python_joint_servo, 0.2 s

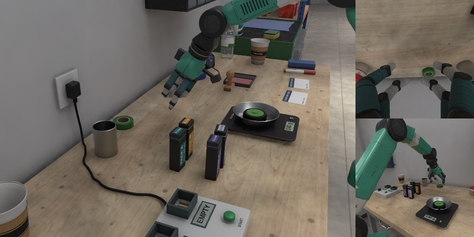R joints 46 33 85 0 35 -89, 501 -463 101, 32 -34 -89, 73 69 0, 79, tips 18 -48 147, 18 47 147, -18 20 144, -18 -20 144. Torso joints 735. Camera 851 391 484, -35 -82 -44, -92 38 1
arm.servo_j([0.808, 0.568, 1.489, -0.007, 0.606, -1.558])
arm.gripper.move(0.079)
arm.move_thumb(0.018, -0.048, 0.147)
arm.move_index(0.018, 0.047, 0.147)
arm.move_middle(-0.018, 0.020, 0.144)
arm.move_ring(-0.018, -0.020, 0.144)
torso.move(0.735)

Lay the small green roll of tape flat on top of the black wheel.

arm.servo_j([0.771, 0.702, 1.264, 0.001, 0.680, -1.570])
arm.move_ring(-0.018, -0.019, 0.144)
